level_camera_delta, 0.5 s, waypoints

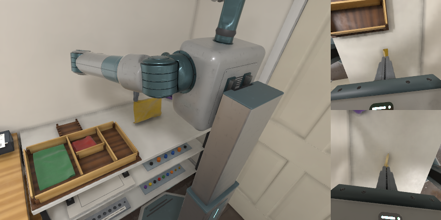R 41 636 1161, -5 100 6, 60 8 -80, 2. L -122 640 1040, -5 100 6, -60 -8 80, 1. Base. Camera 855, 7 56 83, 99 -12 0

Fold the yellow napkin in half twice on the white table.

R531539458511500509498 L531537458512500508499
